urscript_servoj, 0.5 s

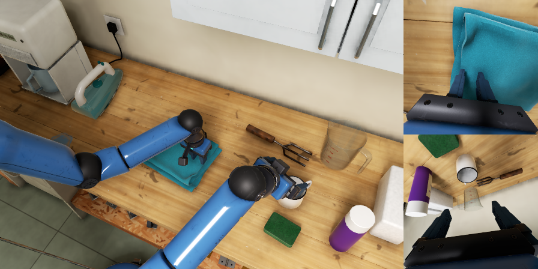R joints -22 35 76 0 -67 0, 733 53 240, 65 27 -71, -38 93 0, 94. L joints 10 20 75 -2 -91 27, 566 312 32, 7 5 -100, -61 79 0, 28. Torso joints 807. Camera 434 -278 1001, 14 57 -81, 94 -33 -6
servoj([-0.3905, 0.6192, 1.3261, -0.0026, -1.1652, 0.0023]) # right
rq_move(0) # right
servoj([0.1807, 0.3484, 1.3118, -0.0359, -1.5817, 0.4733]) # left
rq_move(178) # left
set_torso([0.807])

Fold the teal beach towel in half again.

servoj([-0.3907, 0.6205, 1.3226, -0.0029, -1.1637, 0.0025]) # right
servoj([0.1816, 0.3474, 1.3034, -0.0344, -1.5754, 0.4727]) # left
